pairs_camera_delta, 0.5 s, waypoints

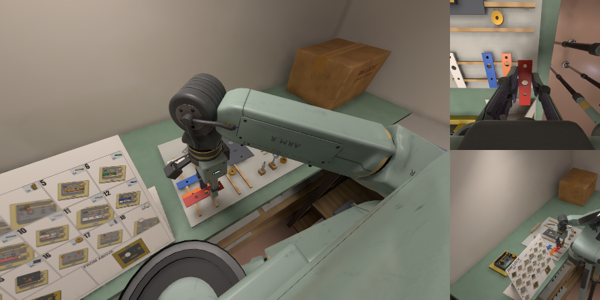R -37 96 425, 0 67 74, 50 64 -58, 25. Base. Head -30 48. Camera 483, 0 -67 -74

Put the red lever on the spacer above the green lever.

position x=+0 y=-35 z=-39 rotation rx=+0.0 ry=-0.1 rz=+0.0 grip=-10 | base forward=+0 left=+0 turn_left=+0.0
